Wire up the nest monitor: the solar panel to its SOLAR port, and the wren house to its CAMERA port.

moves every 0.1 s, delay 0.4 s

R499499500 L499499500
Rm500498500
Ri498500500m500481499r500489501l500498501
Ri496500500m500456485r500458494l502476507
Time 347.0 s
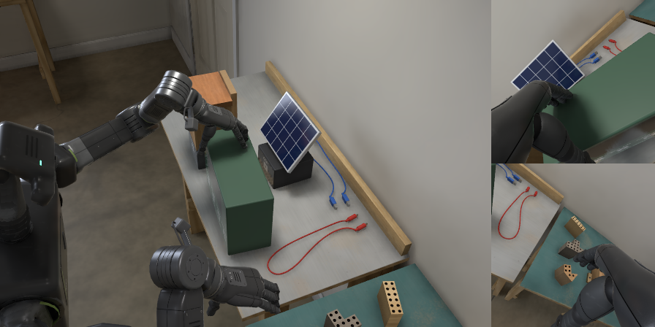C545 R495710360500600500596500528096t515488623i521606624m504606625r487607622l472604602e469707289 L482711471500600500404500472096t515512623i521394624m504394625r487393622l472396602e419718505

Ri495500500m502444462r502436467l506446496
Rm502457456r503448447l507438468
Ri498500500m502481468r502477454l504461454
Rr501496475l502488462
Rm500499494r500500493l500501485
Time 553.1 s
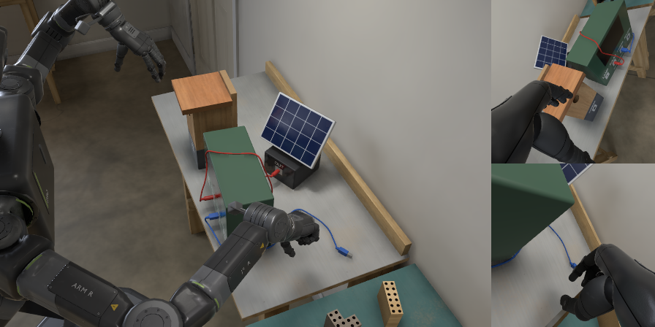C545 R528736412514599493561497579013t515527624i515566625m506544574r490540566l479539560e460686334 L424683515492599506404490525096t515512623i521394624m504394625r487393622l472396602e356678558

hold
hold
hold
R499499500
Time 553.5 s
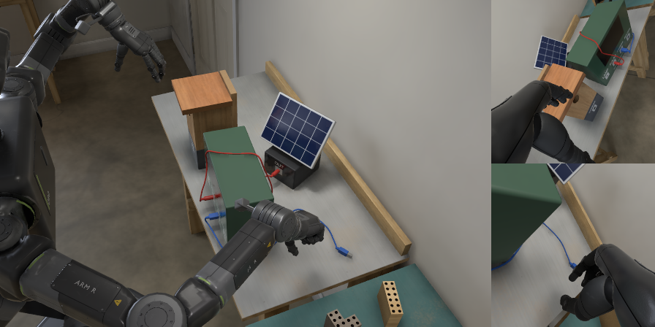C545 R529736412512599493562498578013t515527624i515566625m506544574r490540566l479539560e461686335 L424683515492599506404490525096t515512623i521394624m504394625r487393622l472396602e357679558

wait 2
B503500500
B514500500
B528500500
B540500500
B548500500
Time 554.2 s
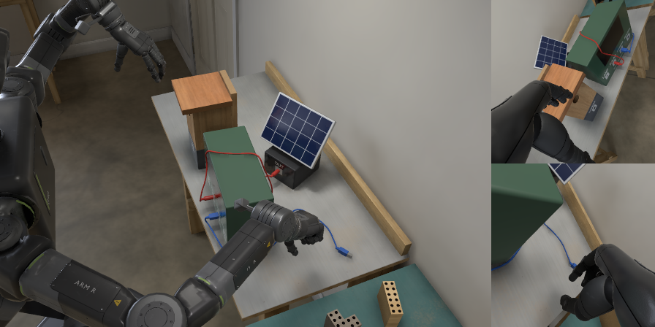C545 R529736412512599493562498578013t515527624i515566625m506544574r490540566l479539560e461686335 L424683515492599506404491525096t515512623i521394624m504394625r487393622l472396602e357679559

B552500500
B548500500
R497497498 B540500500
B527500500
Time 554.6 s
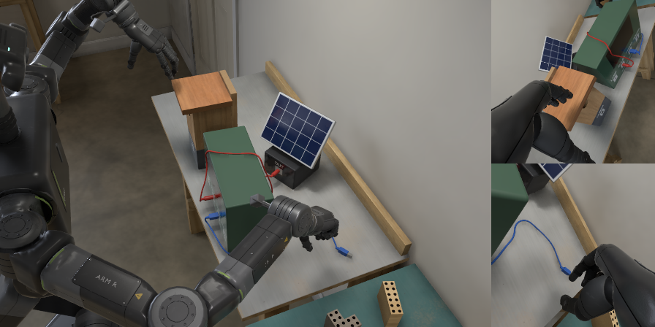C545 R544736416512599493562498578013t515527624i515566625m506544574r490540566l479539560e476686340 L439683519492599506404491525096t515512623i521394624m504394625r487393622l472396602e373679563

B513500500
hold
hold
hold
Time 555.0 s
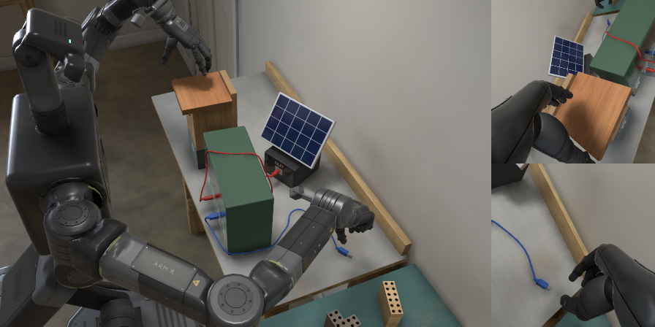C545 R562736422512599493562498578013t515527624i515566625m506544574r490540566l479539560e492686343 L458683525491599506404490525096t515512623i521394624m504394625r487393622l472396602e388678568

hold
hold
hold
hold
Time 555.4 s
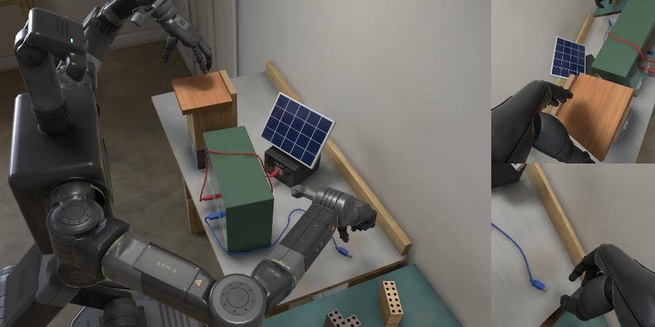C545 R561735421513599493562498578013t515527624i515566625m506544574r490540566l479539560e493686344 L456682524492599506404491525096t515512623i521394624m504394625r487393622l472396602e389678568

hold
hold
hold
R499506502
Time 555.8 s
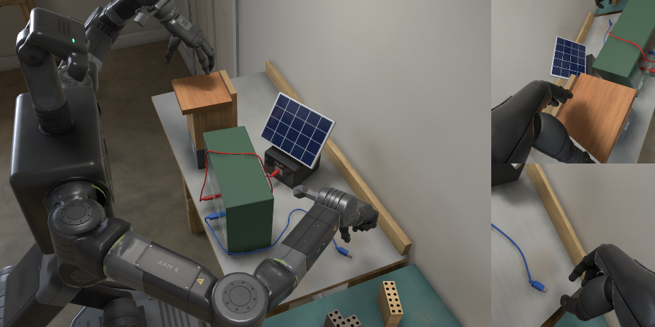C545 R562736421512599493562498578013t515527624i515566625m506544574r490540566l479539560e493686344 L457683524492599506404490525096t515512623i521394624m504394625r487393622l472396602e390679568

R497514505
R496524507
R496529508
R496534507
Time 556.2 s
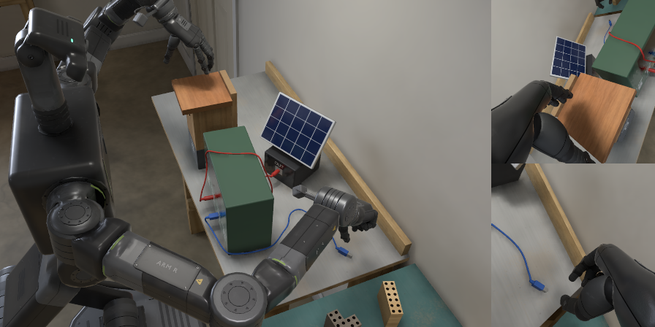C545 R562737422512599493562498578013t515527624i515566625m506544574r490540566l479539560e493686344 L457683524492599506404490525096t515512623i521394624m504394625r487393622l472396602e389679568

R498532505
R499524501
R499515499
R499506499
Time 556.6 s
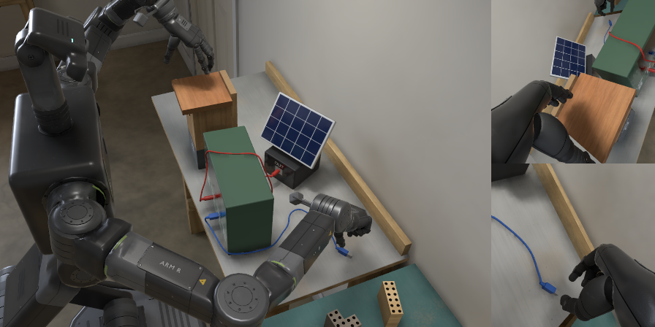C545 R560749425512599493562498578013t515527624i515566625m506544574r490540566l479539560e493692347 L457683524492599506404490525096t515512623i521394624m504394625r487393622l472396602e389679568

hold
hold
hold
hold
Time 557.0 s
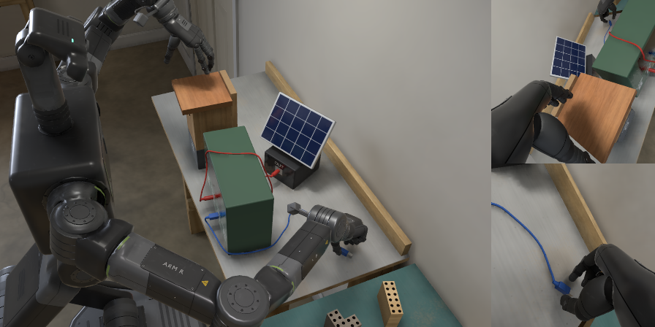C545 R560756425512599493562498578013t515527624i515566625m506544574r490540566l479539560e493696348 L457683524492599506404490525096t515512623i521394624m504394625r487393622l472396602e389679568

R499499500500499500500
R500498499
hold
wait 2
R501502501
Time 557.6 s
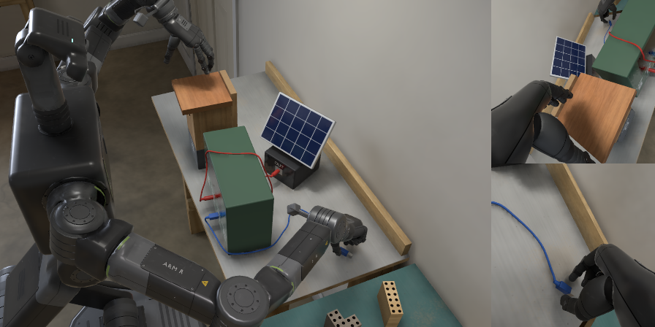C545 R560756425512599493561498579013t515527624i515566625m506544574r490540566l479539560e493696348 L457683524492599506404490525096t515512623i521394624m504394625r487393622l472396602e389679568

R502505502t500501500i500499500
R501508502t500505499i500495499m500500499r500500499l500500499
R500509501t500502500i500498500m501500500r500500501
R500509500t500503499i500497499r499500500e501501502
R499506499t501506499i501494499m500500498r500500499l500500499
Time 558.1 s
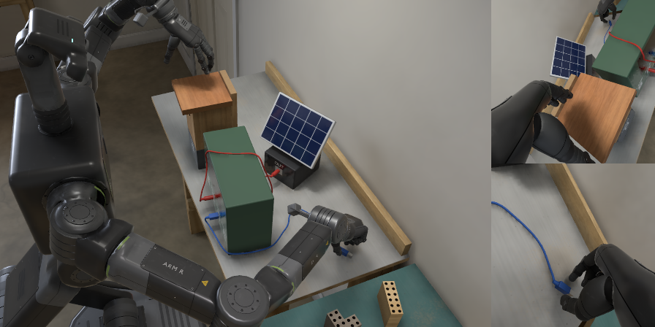C545 R561757426512599493561498579013t515527624i515566625m506544574r490540566l479539560e493696349 L457683524492599506404490525096t515512623i521394624m504394625r487393622l472396602e389679568

R499502499t500501500i500499500m499500500r499500500l500500501
Rt500504499i500496499m500500499r500500499l500500499
Rt499496501i499504501m500500502r500500501l500500501
Rt499497501i499502501m500500501
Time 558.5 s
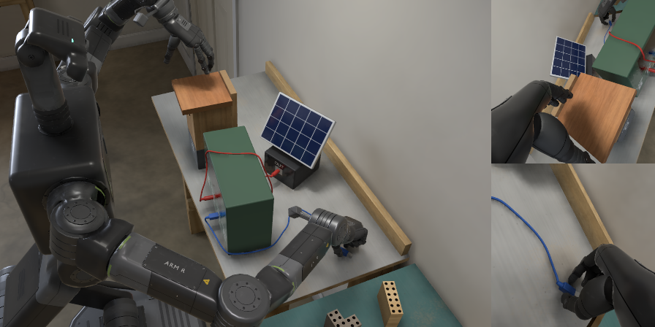C545 R561761426512599493561498579008t515531624i516563625m507544574r490540566l479539559e494697350 L457683524492599506404490525096t515512623i521394624m504394625r487393622l472396602e390679568

Rt500501500i500498500r501500500l501500500
Rt500501500i500499500r500500501l501500500
Rt500503499i500497499r500500499
Rt501507498i501494498m500500498r500500498l500500499
Rt500499500i500501500m500501500r500501500l500500501
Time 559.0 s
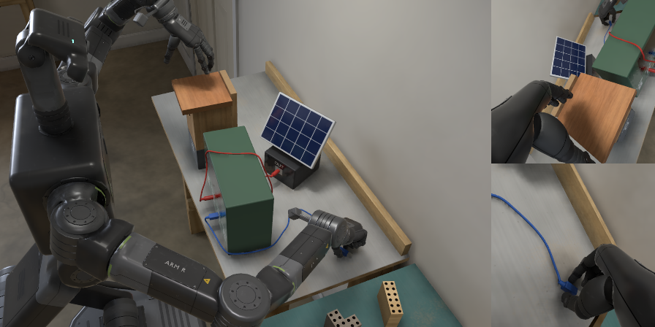C545 R561761426512599493561498579006t515532624i515561625m506543574r490540566l479539559e494697350 L457683524492599506404490525096t515512623i521394624m504394625r487393622l472396602e390679568

Rt500503499i500497499m500500499r500500499l500500499
Rt500507498i501493498m500500497r500500498l500500498
Rt501510497i502490497r500500497
Rm500500497r500500497l501500497
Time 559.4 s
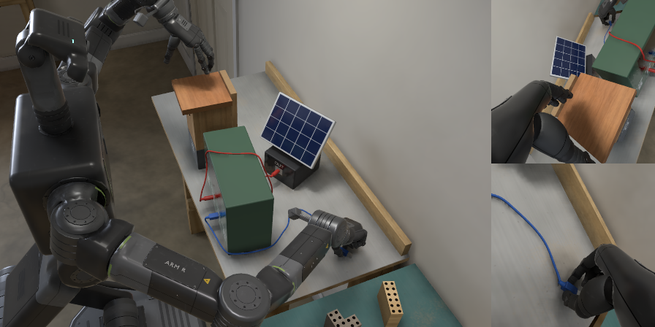C545 R561761426512599493561498579002t515534623i516559624m506544573r490540565l479539559e494697350 L457683524492599506404490525096t515512623i521394624m504394625r487393622l472396602e390679568

Rm500500497r500500497
Rm500500497r500500497l501501498
Rm500500497r500500497l500500498
Rm500500497l500500498
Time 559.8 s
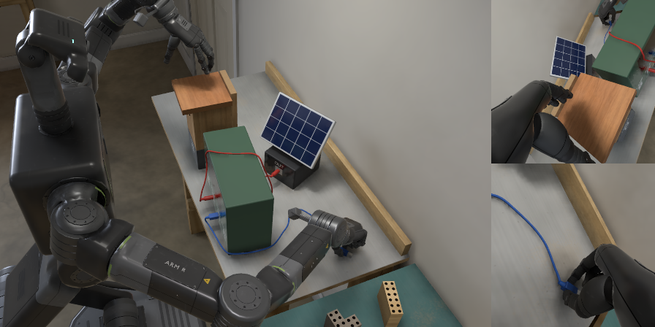C545 R561761426512599493561498579001t515535623i517558624m506544570r490540562l479539557e494697350 L457683524492599506404490525096t515512623i521394624m504394625r487393622l472396602e390679568

Rm500500497r500501497l500500498
hold
Rm500500497l500501498
hold
R499498500500499500500m500501498r499501499l500501499
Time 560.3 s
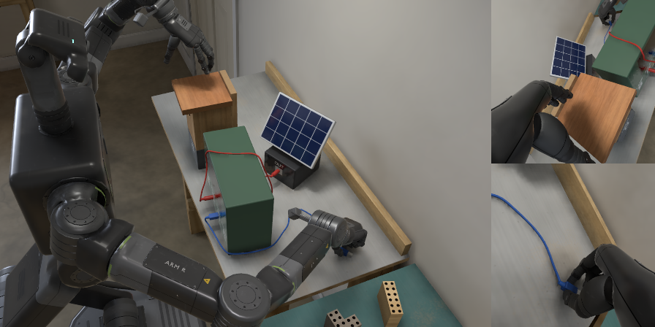C545 R561761426512599493561498579001t515535623i517558624m506544566r490540559l479540554e494697350 L457683524492599506404490525096t515512623i521394624m504394625r487393622l472396602e390679568

R499497500500497500500
R500497501500492499500
R501497501500487500500t502509497r500501499l500501499
R501498501500484500500
R501499501500483500500
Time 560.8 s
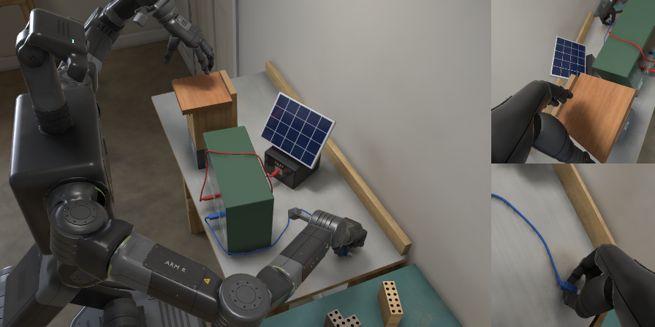C545 R561761426512599493561498580001t515535623i517558624m506545563r490542557l479541551e494697350 L457683524492599506404490525096t515512623i521394624m504394625r487393622l472396602e390679568

R500499502500483500500
R500498502500483500500
R500498502501482500500
R499499502501482500500
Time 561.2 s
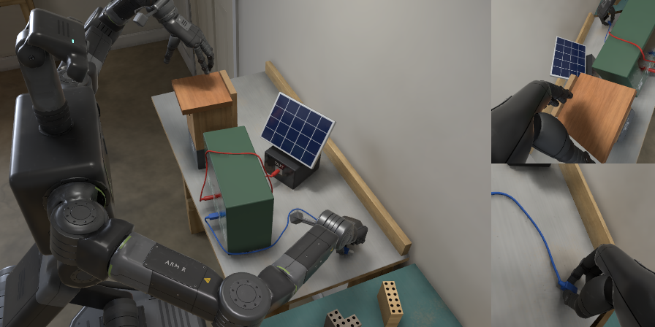C545 R561760427514599495545498589001t516536623i517558624m506545562r490542556l478542551e494698352 L457683524492599506404490525096t515512623i521394624m504394625r487393622l472396602e390679568

R499500502500484500500
R499500502500487500500
R500500501500492500500
R500500500500495500500
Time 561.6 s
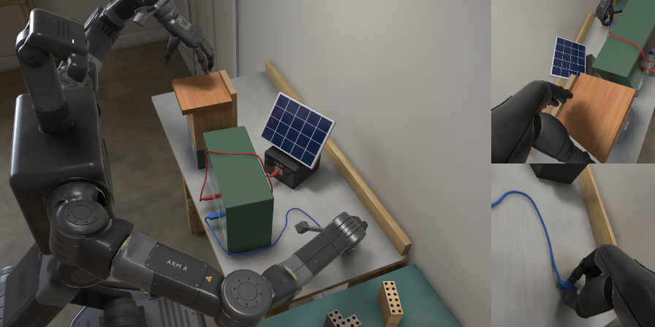C545 R562760428514599499521498598001t516536623i517558624m506545562r490543556l478542551e495701356 L457683524492599506404490525096t515512623i521394624m504394625r487393622l472396602e390679568

R499500499
hold
hold
hold
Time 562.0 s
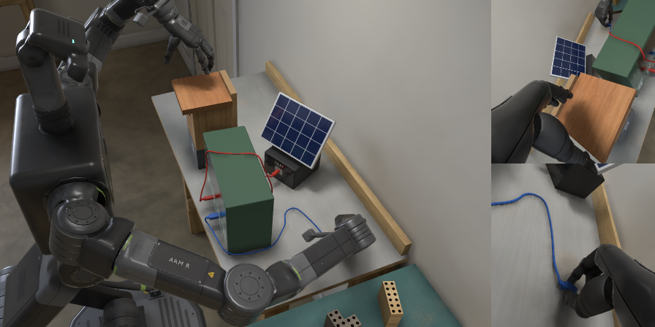C545 R562761429514599501505498600001t516536623i517558624m506545562r490543556l478542551e496702360 L457683524492599506404490525096t515512623i521394624m504394625r487393622l472396602e390679568

R500499499t501506499i500494498r500501500
R500499499500500499500t501504499i500495498
R499499499500500496500t501503500i500496499
R498500499500500492500i500498499m500500501r500500501l500500501e497497488
R497500499499500488500t501503500i500498500m500500502r500499501
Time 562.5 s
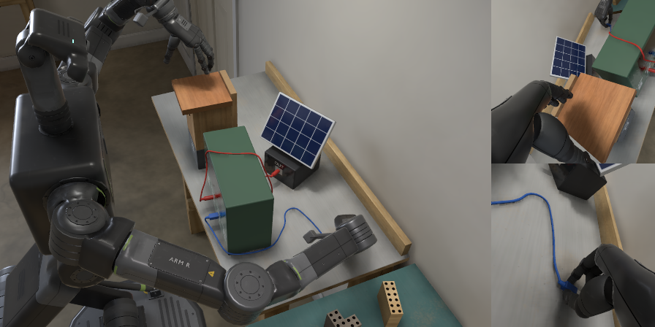C545 R562761429514599501504498600001t516536623i517558624m506545562r490543556l478542551e496702360 L457683524492599506404490525096t515512623i521394624m504394625r487393622l472396602e390679568

R496500499499500484500r500499502l501499502
R495501499500500482500m500499503r500499502l501499502
R495501499500500482500t500503499i500496499
R496502499500500482500r500499501
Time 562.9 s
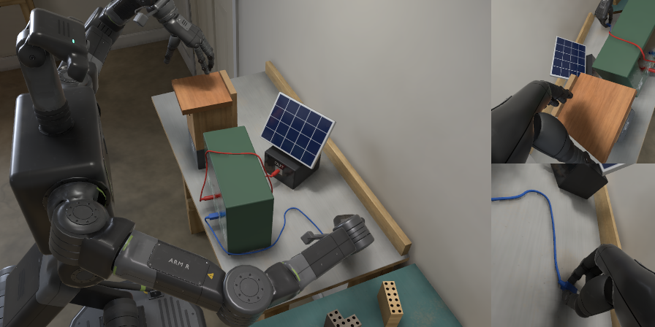C545 R562761429521598501503498600002t516535624i516559624m506545563r490543556l478542551e494701356 L457683524492599506404490525096t515512623i521394624m504394625r487393622l472396602e389678568

R496502500500500482500m500500502r500500501l500500501
R496502500500500481500
R497502499500500481500
R497502499500499482500r500500501l501499501
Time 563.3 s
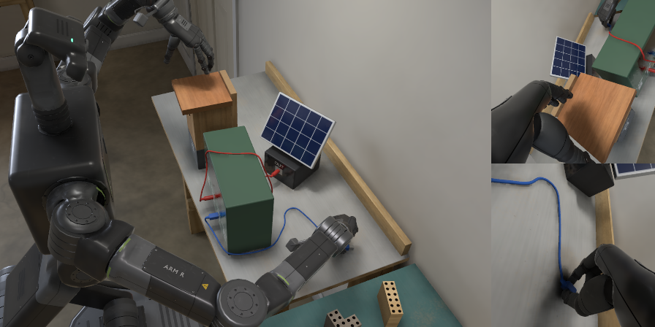C545 R561761429545589500503499600001t516535624i516559625m507544566r490542558l479541553e491701347 L457683524492599506404490525096t515512623i521394624m504394625r487393622l472396602e389678568

R497502499499500482500
R498502499499500483500
R498502499500500484500
R500500499500500490500
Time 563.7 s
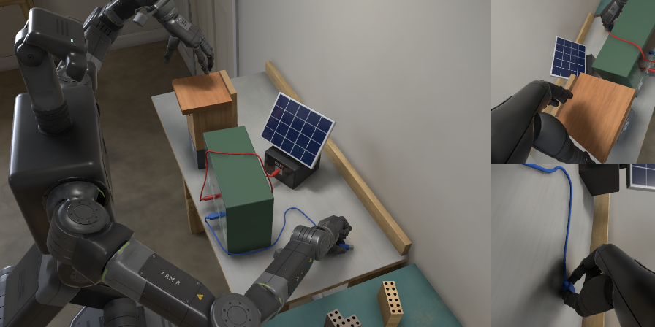C545 R561762429569572500502498600002t516535624i516559625m507544567r490542560l478541554e487707342 L457683524492599506404490525096t515512623i521394624m504394625r487393622l472396602e389679568

hold
R501499499
hold
hold
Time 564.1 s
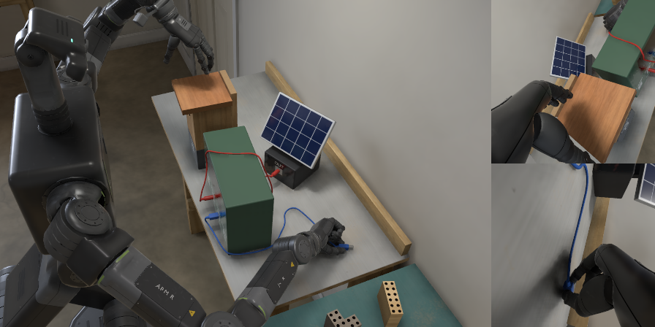C545 R560762429582557500501498600001t516535624i516558625m507544567r490542560l479540555e481717341 L457683524492599506404490525096t515512623i521394624m504394625r487393622l472396602e389679568

hold
Rt500506498i501494498
Rt501510497i502489497m500500499r500500498l500501499
R500497499m500500497l500501498
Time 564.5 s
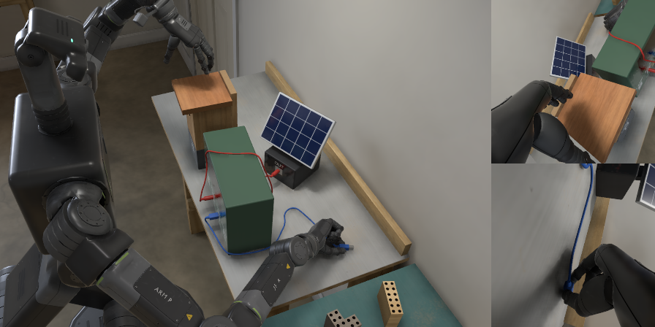C545 R560762429583556500502498600001t516535624i516558625m507544567r490542560l479540555e481717341 L457683524492599506404490525096t515512623i521394624m504394625r487393622l472396602e389678568

R499495499t501510497i502490496r500501497
R497489498501500500500t500511497i501489496m500500497l500501498
R495484497502500500500m500501498r499501498
R490479492505500500500
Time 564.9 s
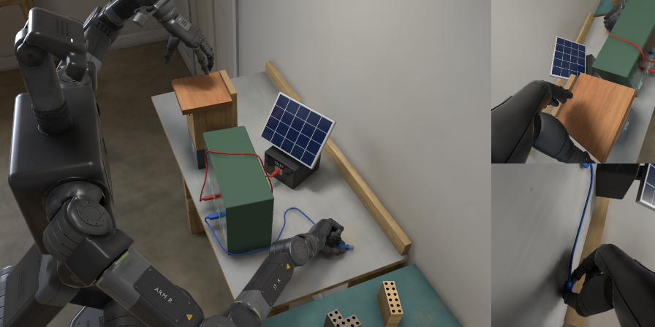C545 R560762429583556500502498600000t516536623i516557625m507544566r490542559l479541554e481717341 L457683524492599506404490525096t515512623i521394624m504394625r487393622l472396602e389679568

R484478488508499501500
R478481484511498502500
R475485483513498502500
R473490482514498502500
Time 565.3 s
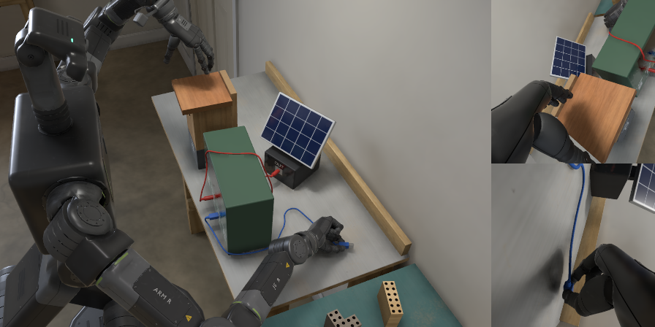C545 R559757429583556501502496600000t515536624i516557625m507545563r490543557l478542552e479715338 L457683524492599506404490525096t515512623i521394624m504394625r487393622l472396602e389678568

R473492481514497501500
R473492482514497501500
R472493484514498502500
R470496486515498502500
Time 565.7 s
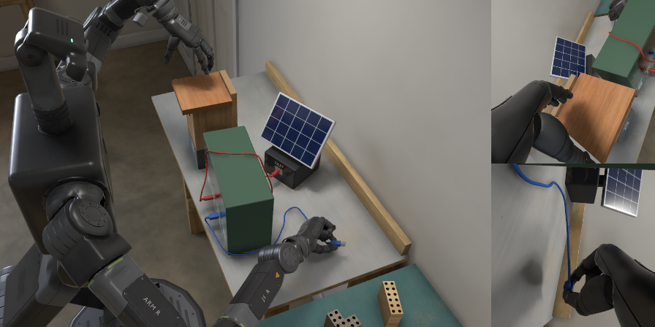C545 R550750423581557512500480598000t515536624i516557625m507545563r490543557l478542552e470714326 L457683524492599506404490525096t515512623i521394624m504394625r487393622l472396602e389679568

R469497486515498502500
R467497486515497502500
R468496487514498502500
R468497487514498501500
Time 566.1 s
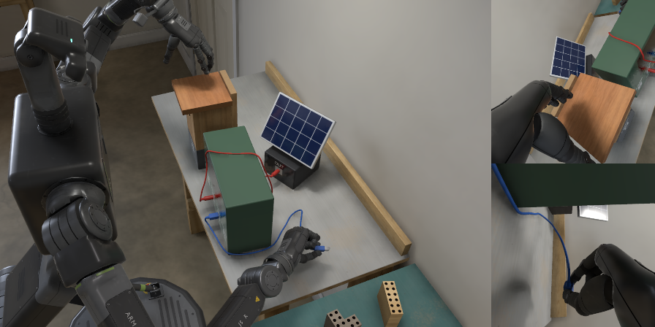C545 R536747416579554528497458591000t515536624i516557625m507545563r490543557l478542552e456718317 L457683524492599506404491525096t515512623i521394624m504394625r487393622l472396602e389678568

R469498488514498501500
R469498488514498502500
R469498487515498502500
R468498487515498502500
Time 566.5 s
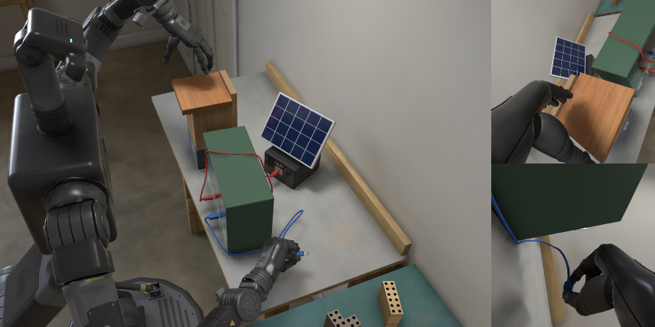C545 R522745411576549542495440580000t515536624i516557625m507545563r489543557l478542552e439722312 L457683524492599506404491525096t515512623i521394624m504394625r487393622l472396602e389679568

R470498488514498502500
R477498491511498501500
R486499495507499501500
R494500498
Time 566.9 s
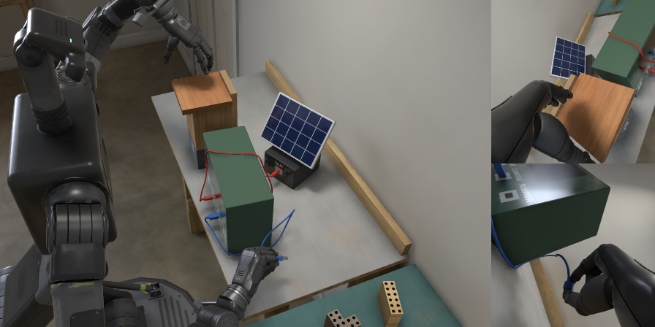C545 R510744406574542552494427568000t515536624i516557625m507545563r489543557l478542552e423723310 L456683524492599506404491525096t515512623i521394624m504394625r487393622l472396602e389679568

hold
hold
hold
R501500500
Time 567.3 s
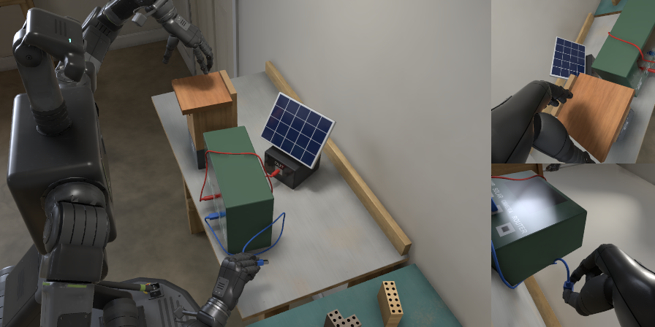C545 R501743403572536559494418557000t515536624i516557625m507545563r490543557l478542552e416722310 L456682524492599506404491525096t515512623i521394624m504394625r487393622l472396602e389679568

hold
R502501501
hold
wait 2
B498500500
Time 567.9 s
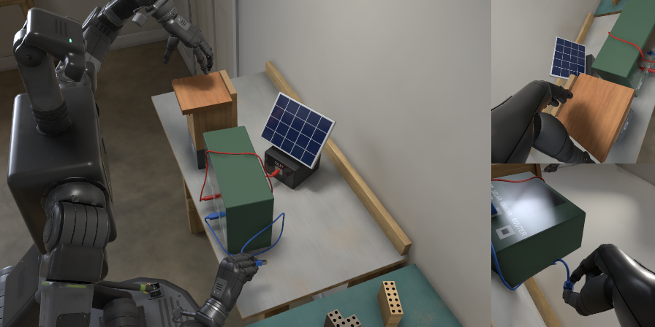C545 R501743403572536559494418557000t515536624i516557625m507545563r489543557l478542552e416723310 L456682524492599506404491525096t515512623i521394624m504394625r487393622l472396602e389678568

Rt502511496l500500499 B490500500
B476500500
B463500500
B453500499
B449500499
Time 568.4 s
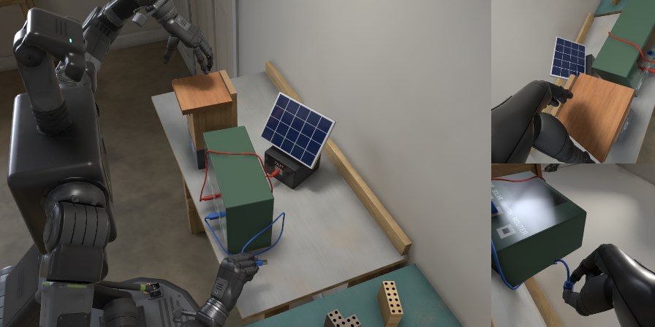C545 R501744403572536559494418557000t515536624i516557625m507545563r490543557l478542552e415723310 L456683524492599506404490525096t515512623i521394624m504394625r487393622l472396602e388678568

R500500500 B449500500
B454500500
B464500500
B475500500
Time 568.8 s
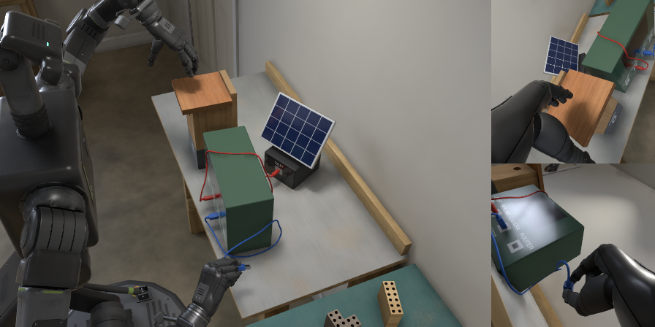C545 R482743398572536559494418557000t516537624i516557625m507545563r489543556l478542551e397723304 L437682518492599506404491525096t515512623i521394624m504394625r487393622l472396602e370678562

B489501500
B498505500
B501514500
B501525499
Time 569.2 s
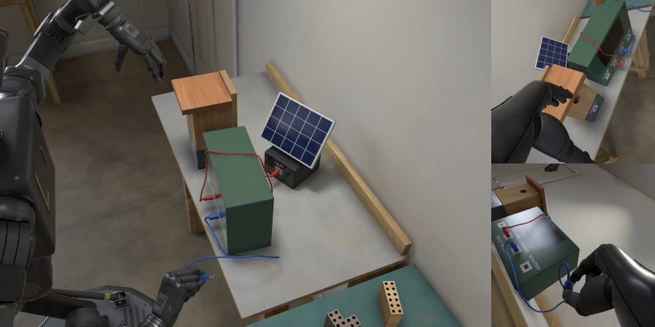C545 R467743393572536559494418557000t516537624i516557625m507545563r489543556l478542551e382723300 L422682514492600506404491525096t515512623i521394624m504394625r487393622l472396602e355679558

B500536499
B500546500
B499553500
B500557499
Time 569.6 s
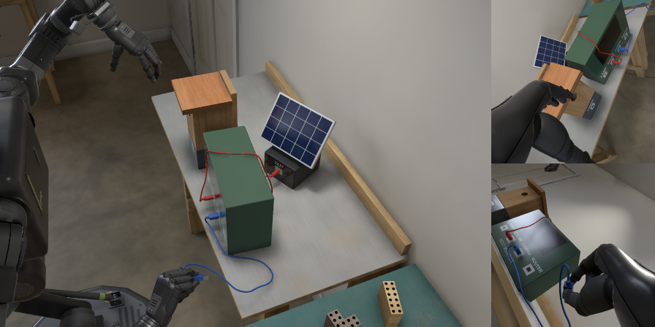C545 R467744396572536559495418557000t516536624i516557625m507545563r489543556l478542551e380723305 L422683516491599507404490525096t515512623i521394624m504394625r487393622l472396602e353679563

B500560499
B500563499
B500562499
B500558499
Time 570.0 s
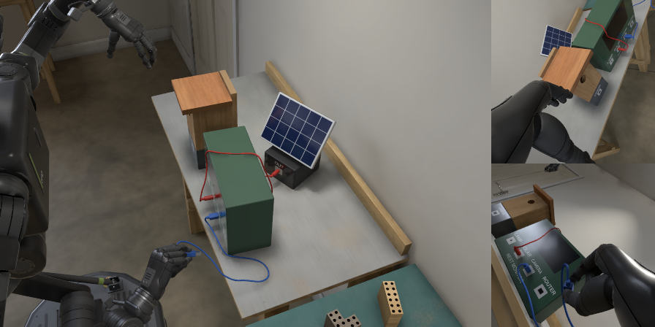C545 R459743416572536559494418557000t516537624i516557625m507545563r489543556l478542551e373723326 L414683537492599506404491525096t515512623i521394624m504394625r487393622l472396602e347679584

B500554500
B500547500
B500538500
B500528499
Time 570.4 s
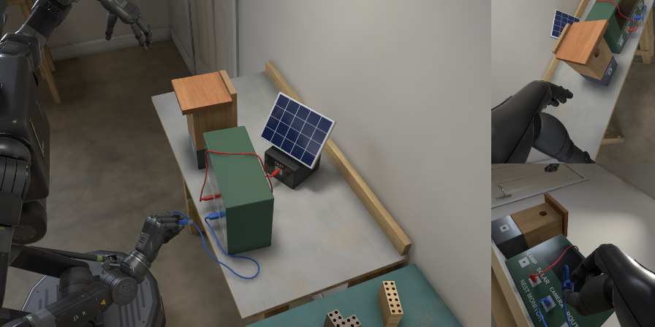C545 R452743441573536559495418557000t516537624i516557625m507545563r489543556l478542551e365723351 L408683562492599506404491525096t515512623i521394624m504394625r487393622l472396602e340678609

B500517500
hold
hold
hold
